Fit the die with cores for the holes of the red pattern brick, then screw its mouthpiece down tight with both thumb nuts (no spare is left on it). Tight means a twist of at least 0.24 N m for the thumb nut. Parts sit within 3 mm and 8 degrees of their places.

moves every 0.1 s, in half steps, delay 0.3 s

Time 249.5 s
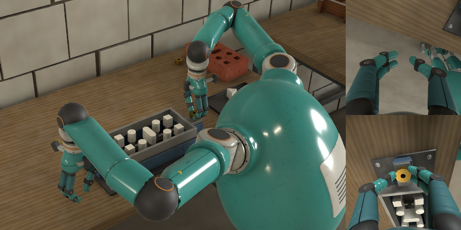C535 R524778651500600501543500410024t500477645i512517647m488520647e557718718 L446755527500600500562500579024t500521646i512480646m488480647e496711474

R496498499500522500500
hold
hold
R497500500t500507498i500496499m500493498
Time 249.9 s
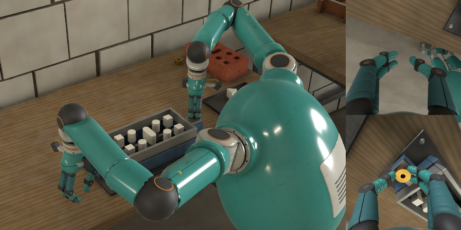C535 R524778651500600500489500401024t500477645i512516646m488520647e557717718 L446756527501600500562500579024t500521646i512480646m488480647e496711474

R497500500500496503500t500502499i500499499m500498499
R497500500499482502500t500499500i500501500m500501500
R497500500500462500500t500498500i500502500m500502500
R497500500500434500500t500497500i500503500m500503500
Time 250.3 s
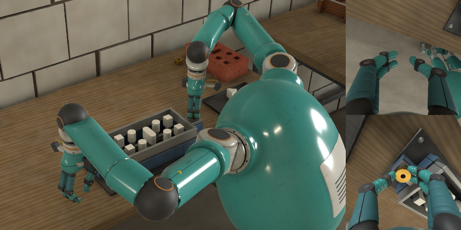C535 R524778651500600500485500401024t500477645i512517647m488520647e557717718 L446756527501600500562500579024t500521646i512480646m488480647e496711474

R497500500500408500500t500496500i500504500m500504500
R498500499500398500500t500494500i500509500m500506500e497508500
R500500500502398501500t500497500i500507500
R500500500502396501500t500501500
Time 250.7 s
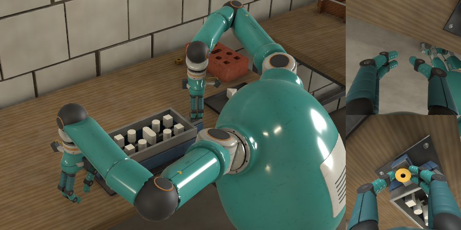C535 R524778651500600500522500402030t500473645i512520647m488522647e557718718 L446756527501600500562500579024t500521646i512480646m488480647e496711474

R501502498500396500500t500502500
R500500500500398500500e497508500
R500502500500398500500
R502500501500398500500
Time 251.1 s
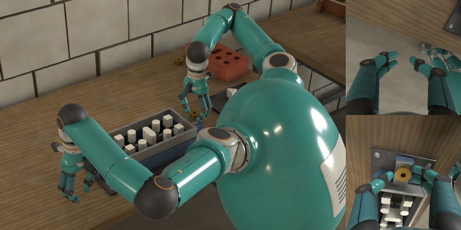C535 R524778651500600500584500445039t500471645i512527647m488528647e556720718 L446756527501600500562500579024t500521646i512480646m488480647e496710474

R500498500500396500500
R500502500500396500500e498508499
R500502500502396501500
R500500500502398501500
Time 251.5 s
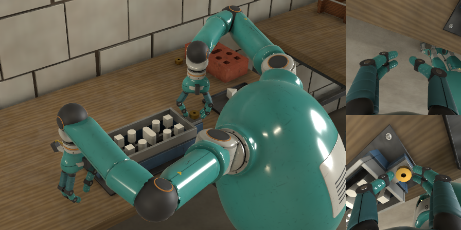C535 R524778651500600500598500518039t500471645i512528647m488528647e556723718 L446756527501600500562500579024t500521646i512480646m488480647e496712474

R500500500500398500500
R500498500500398500500
R500500500500398500500e497508500
R500500500500396500500
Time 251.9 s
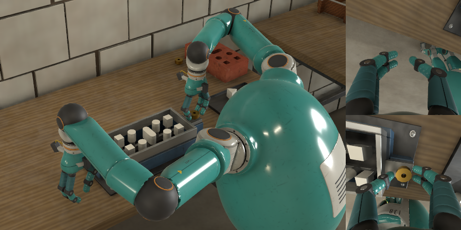C535 R524778651500600500550500587039t500471645i512528647m488528647e555726718 L446756527501600500562500579024t500521646i512480646m488480647e496711474

R500500500502396501500
R500498500502398501500
R500502500501396498500e497510497
R498502499501398498500
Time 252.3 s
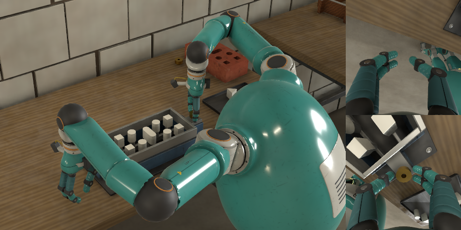C535 R524778651499600500485500599039t500471645i512528647m488528647e555728719 L446756527501600500562500579024t500521646i512480646m488480647e496712474

R500502500500398500500
R500502500500398500500
R500498500500402500500
R500498500500424500500e498504499
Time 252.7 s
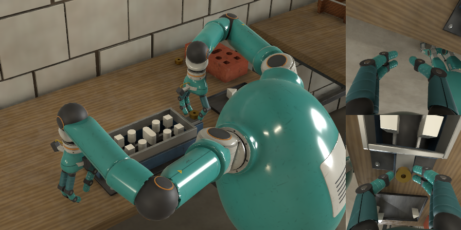C535 R524778651500600500416500553039t500471645i512528647m488528647e554732718 L446756527501600500562500579024t500521646i512480646m488480647e496711474

R500500500500452500500
R500500500500478500500
R500500500
hold
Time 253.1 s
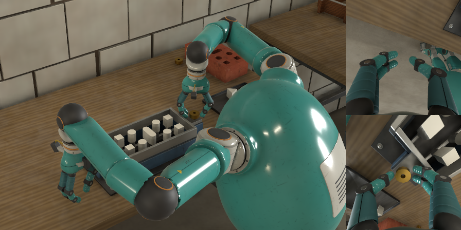C535 R524778651500600500400500503039t500471645i512528647m488528647e554733718 L446756527501600500562500579024t500521646i512480646m488480647e496711474

hold
Rt500505500i500495500m500494500
hold
Rt500505500i500495500m500494500
Rt500501500i500495500m500494500
Rt500499500i500495500m500494500
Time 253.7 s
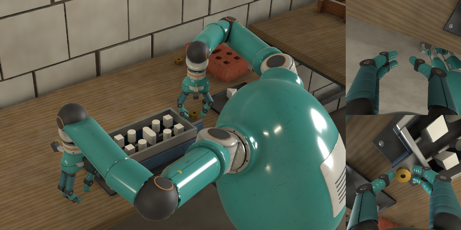C535 R524778651500600500400500497037t500473645i512527647m488527647e554734718 L446756527501600500562500579024t500521646i512480646m488480647e496711474

Ri500495500m500494500
R500500500500510500500i500495500m500499499
R500500500500526500500t500501500i500495500
R502500501500552500500i500499500m500496499
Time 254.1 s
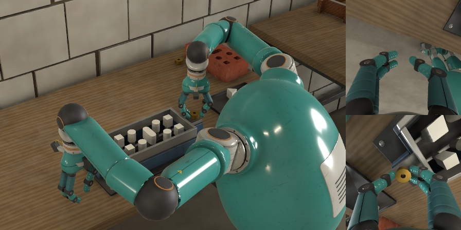C535 R524778651500600500400500498028t500475646i512520647m488520647e554734718 L446756527501600500562500579024t500521646i512480646m488480647e496711474

R502500501500580500500t500505498i500497498m500493498
R502500501500596500500t500509497i500495497m500490497e503484500
R503500500500602500500t500510497i500493497m500489497
R503498500500604500500m500489497
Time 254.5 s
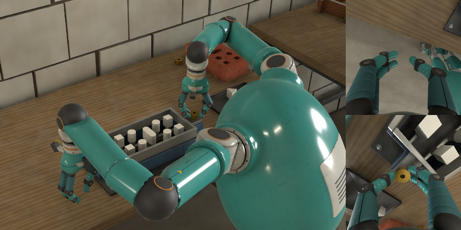C535 R523778651499600500403499525026t500475646i512517647m488520647e554733718 L446756527501600500562500579024t500521646i512480646m488480647e496711474

R503498500498604499500i500493498
R501498498498604499500e504482501
R501498498500602500500t500508498
R501498498500604500500
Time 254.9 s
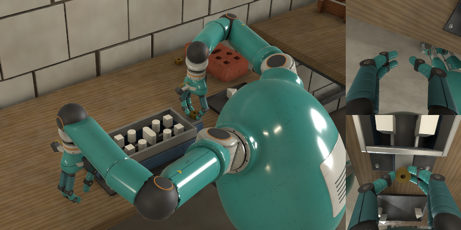C535 R523778651499600500447499585024t500477645i512516646m488520647e554730718 L445756527501600500562500579024t500521646i512480646m488480647e496711474

R503498497499604502500
R503498497499602502500
R501498496500602500500e503484500
R501498496498604499500 Le500504500
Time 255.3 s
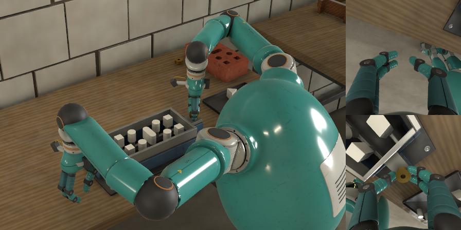C535 R523778651500600500511500599024t500477645i512517646m488520647e555728718 L446756527501600500562500579024t500521646i512480646m488480647e496711474

R500498497499604502500e503484500
R500498497499604502500m500487495
R501500496499604502500
R498500496499604502500
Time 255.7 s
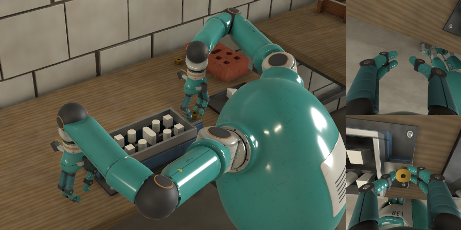C535 R524778651500600500577500564024t500477645i512517647m488520647e556725718 L446756528501600500562500579024t500521646i512480646m488480647e496710474

R498498496500602500500e500482497
R498498496500604500500
R497498497499604502500
R497498497499604502500
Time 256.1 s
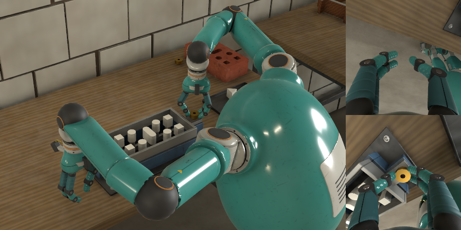C535 R524778651499600500600501493024t500477645i512516646m488519647e556723718 L446756528501600500562500579024t500521646i512480646m488480647e496711474

R497498497499604502500m500489497e501486498
R496498499499604502500
R496498499499604502500
R496498499500588500500
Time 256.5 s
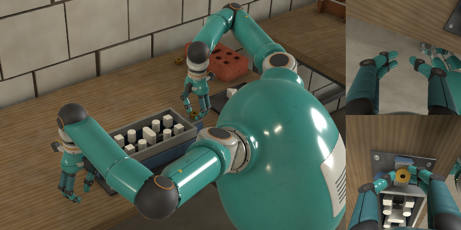C535 R524778651500600500560501420024t500476645i512516646m488519647e557719718 L446756527501600500562500579024t500521646i512480646m488480647e496711474

R497498500500562500500i500495498
R500500500500492500500
hold
hold
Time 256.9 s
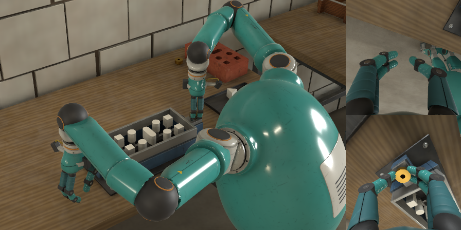C535 R524778651500600500496500400023t500476646i512515646m488519647e557718718 L446756527501600500562500579024t500521646i512480646m488480647e496711474

hold
hold
R496500502t500507498i500496499m500491497
R496500502500496500500t500503499i500498499m500497499
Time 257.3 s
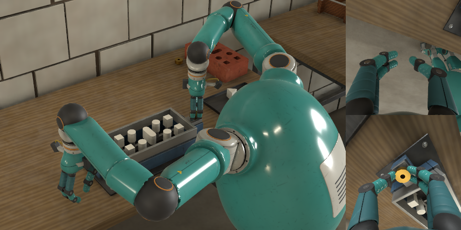C535 R524778651500600500505500400024t500476645i512516646m488519647e557718718 L446756527501600500562500579024t500521646i512480646m488480647e496711474

R496500502500482500500t500499500i500501500m500501500
R496500502500466500500t500498500i500502500m500502500
R497500500500440500500t500497500i500503500m500503500
R499500502500418500500t500496500i500503500m500504500e499504502
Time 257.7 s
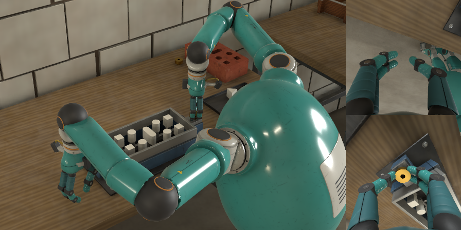C535 R524778651500600500506500400024t500476646i512516646m488519647e557718718 L446756527501600500562500579024t500521646i512480646m488480647e496711474

R500500500500408500500t500494500i500509500m500507500 Le500500500
R500498500500406500500t500497500i500509499m500506499
R498496499500406500500t500501500i500506500m500503499
R502506501501406498500t500502500i500502500
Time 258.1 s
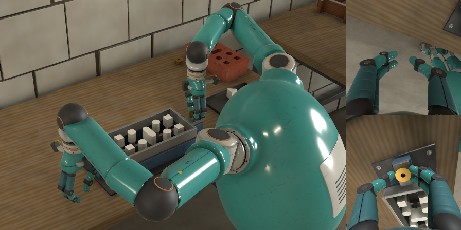C535 R524779651500600500553500415033t500472646i512521647m488523647e556720718 L446757527501600500562500579024t500521646i512480646m488480647e496712475

R499500502500406500500
R500500500500406500500i500499500
R501500498500406500500
R501500498500410500500
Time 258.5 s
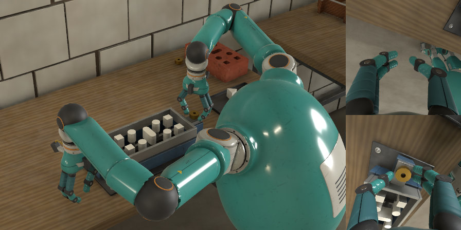C535 R524778651500600500592500461039t500471646i512528647m488527647e556721718 L446756527501600500562500579024t500521646i512480646m488480647e496711474

R500500500500432500500
R500500500500458500500
R500500500500480500500
hold
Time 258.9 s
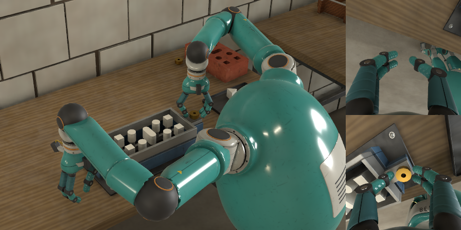C535 R524778651500600500594500535039t500471646i512527646m488527646e555725718 L446756527501600500562500579024t500521646i512480646m488480647e496711474

hold
R500500500500500500500t500504500i500496500m500496500
Rt500505500i500495500m500495500
Rt500505500i500495500m500495500
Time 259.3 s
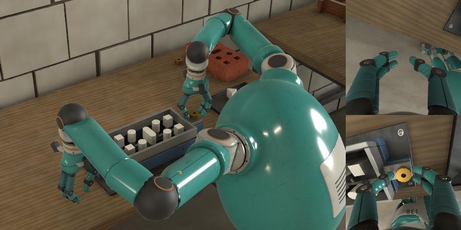C535 R524778651500600500588500547039t500471646i512527646m488527646e555725718 L446756527501600500562500579024t500521646i512480646m488480647e496711474

Rt500505500i500495500m500495500
Rt500501500i500495500m500495500
Ri500495500m500495500
Rt500502499i500499500m500499500
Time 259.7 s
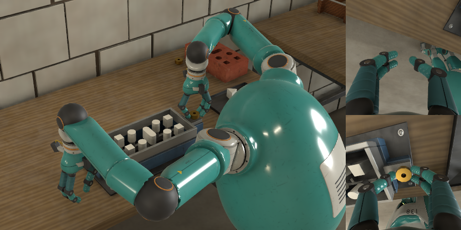C535 R524778651500600500588500547029t500476646i512523646m488523646e555725718 L446756527501600500562500579024t500521646i512480646m488480647e496711474

Rt500513496i500493498m500494498
Rt500523491i500486495m500486495
Rt500528487i500480492m500481492
Rm500481492
Ri500479492m500480492
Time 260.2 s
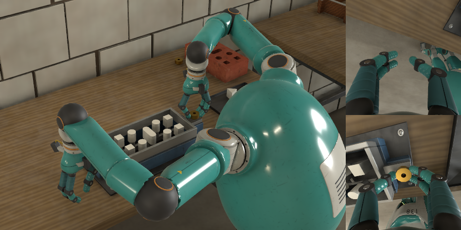C535 R524778651500600500588500547024t500478645i512520647m488519646e555725718 L446756527501600500562500579024t500521646i512480646m488480647e496711474

R502498501500506500500
R500498503500510500500
R500500503500512500500
R502500501500512500500
R502500501500512500500
